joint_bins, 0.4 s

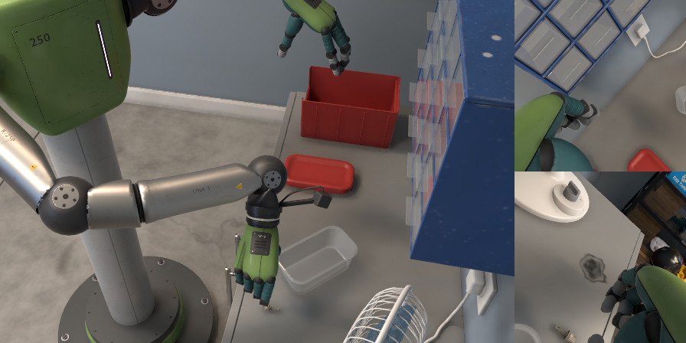R joints 68 -7 -83 61 33 -103 113, 597 61 897, 0 0 -100, 65 -76 0, 14, tips 17 26 106, 17 67 108, 6 44 74, -10 40 66, -21 39 60. L joints -5 108 27 134 82 -80 72, 410 340 1182, 0 0 -100, -94 -35 0, 96, tips 15 12 123, 21 -106 124, 4 -106 125, -13 -107 122, -28 -104 102. Camera 998 -317 1781, -52 46 -72, 67 75 0

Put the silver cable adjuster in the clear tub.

127 122 118 112 136 133 142 39 128 128 128 128 128 128 128 128 128 128 128 128 128 128 128 128 128 128 128 128 128 128 255 128 128 128 128 128 128 128 128 128 128 128 128 128 128 128
